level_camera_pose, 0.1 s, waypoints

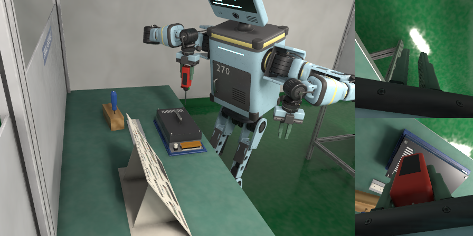R 79 528 1478, 2 100 0, 87 -2 -50, 42. L 479 622 1080, 0 100 -1, 98 0 -22, 16. Base. Camera 806, 3 46 89, 100 -6 0
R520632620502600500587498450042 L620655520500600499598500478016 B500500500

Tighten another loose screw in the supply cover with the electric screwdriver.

R518634626502600501587498450032
